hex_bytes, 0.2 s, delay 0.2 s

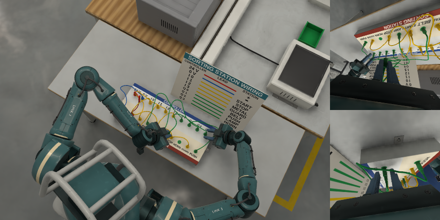R 222 1433 301, -60 76 27, -41 0 -91, 28. L 20 1293 272, 48 84 26, -48 0 88, 11. Base. Camera 1511, 1 96 28, 100 -1 0

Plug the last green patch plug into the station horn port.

77F7FD71E800800800BED80A76F8DA75379C6F9FFF800800800
